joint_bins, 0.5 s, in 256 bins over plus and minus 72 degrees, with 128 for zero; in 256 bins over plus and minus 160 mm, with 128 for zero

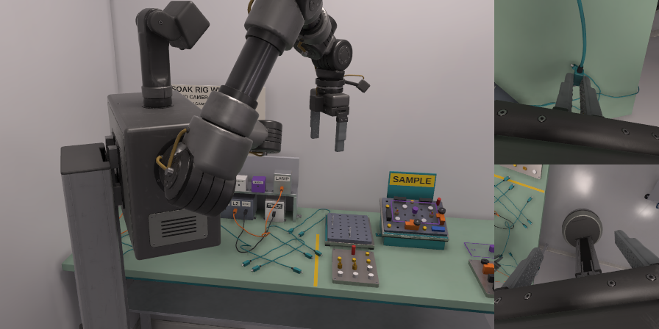R joints 153 -4 -135 101 -28 53 -161, 456 -29 559, 0 0 -100, 0 -100 0, 110. L joints 76 2 112 115 65 -13 -82, 261 529 146, -22 11 -97, -84 -53 14, 12. Torso joints 920. Base. Camera -119 -993 883, 33 88 -33, 94 -35 0

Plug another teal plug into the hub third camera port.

128 128 128 128 128 128 128 255 118 140 126 110 127 114 99 0 128 128 128 128
